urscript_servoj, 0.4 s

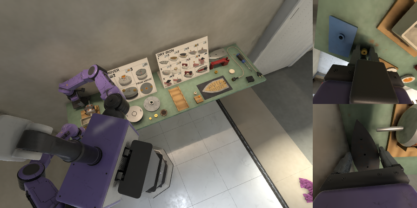R joints 79 47 73 65 72 75 136, 582 -378 49, 2 -2 -100, -66 75 -2, 80. L joints 89 -17 47 66 -55 -59 60, 428 -111 14, 0 0 -100, -55 -84 0, 28. Torso joints 839. Base. Camera -245 -5 1108, 18 -40 -90, -97 -23 -9
servoj([1.3758, 0.8197, 1.2727, 1.1299, 1.2482, 1.3036, 2.3806]) # right
rq_move(38) # right
servoj([1.5461, -0.2965, 0.8119, 1.1566, -0.9627, -1.0336, 1.0391]) # left
rq_move(178) # left
set_torso([0.839])
set_base([0.000, 0.000, 0.0000])

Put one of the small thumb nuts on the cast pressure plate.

servoj([1.3803, 0.8255, 1.2727, 1.1403, 1.2454, 1.3049, 2.3848]) # right
rq_move(65) # right
servoj([1.5530, -0.2937, 0.8100, 1.1683, -0.9644, -1.0282, 1.0438]) # left
rq_move(254) # left
set_base([0.000, 0.000, -0.0003])
